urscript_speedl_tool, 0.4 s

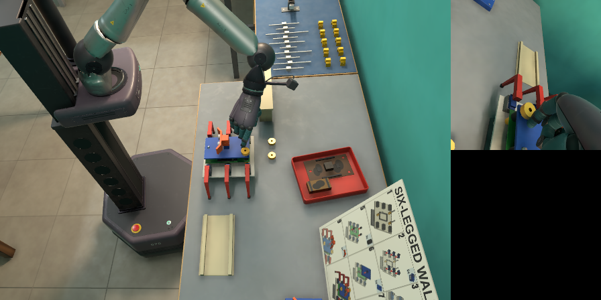R -28 856 656, -9 99 3, -38 -1 -92, 52, tips 15 -1 124, 12 88 125, 7 44 74, -10 40 66, -21 38 59. Base. Camera 972, -9 81 58, 99 12 0

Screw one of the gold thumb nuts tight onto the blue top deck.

speedl(in_tool([0.045, 0.020, -0.002, 0.00, 0.00, 0.00]), a=5)
rq_move(112)
set_thumb([0.000, 0.000, 0.000])
set_index([0.006, 0.012, -0.001])
set_middle([0.000, 0.000, 0.000])
set_ring([0.000, 0.000, 0.000])
set_little([0.000, 0.000, 0.000])
set_base([0.000, 0.001, 0.002])
